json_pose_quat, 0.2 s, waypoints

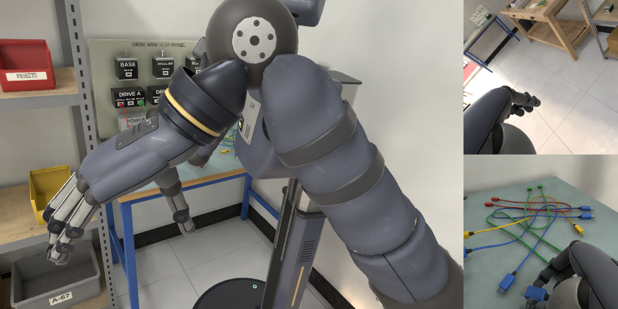R 225 -629 50, -20 -63 -75, -95 32 -1, 5, tips 16 30 124, 16 58 126, 7 44 65, -10 41 58, -22 41 53. L 389 472 441, 0 0 -100, -100 0 0, 96, tips 15 12 123, 21 -106 124, 4 -106 125, -13 -107 122, -28 -104 102. Base. Camera 360 731 666, -24 -86 -46, -97 22 9
{"right": {"position": [0.225, -0.629, 0.050], "rotation": [0.283, 0.546, -0.760, 0.209], "gripper": 0.005, "thumb": [0.016, 0.030, 0.124], "index": [0.016, 0.058, 0.126], "middle": [0.007, 0.044, 0.065], "ring": [-0.010, 0.041, 0.058], "little": [-0.022, 0.041, 0.053]}, "left": {"position": [0.389, 0.472, 0.441], "rotation": [0.001, 0.707, -0.707, 0.000], "gripper": 0.096, "thumb": [0.015, 0.012, 0.123], "index": [0.021, -0.106, 0.124], "middle": [0.004, -0.106, 0.125], "ring": [-0.013, -0.107, 0.122], "little": [-0.028, -0.104, 0.102]}, "base": [0.000, 0.000, 0.000]}

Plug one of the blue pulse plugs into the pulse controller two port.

{"right": {"position": [0.217, -0.634, 0.074], "rotation": [0.267, 0.597, -0.723, 0.222], "gripper": 0.000, "thumb": [0.017, 0.044, 0.120], "index": [0.018, 0.044, 0.121], "middle": [0.007, 0.045, 0.063], "little": [-0.021, 0.041, 0.052]}, "left": {"position": [0.389, 0.470, 0.441], "rotation": [0.000, 0.707, -0.707, 0.000]}, "base": [0.000, 0.000, -0.001]}
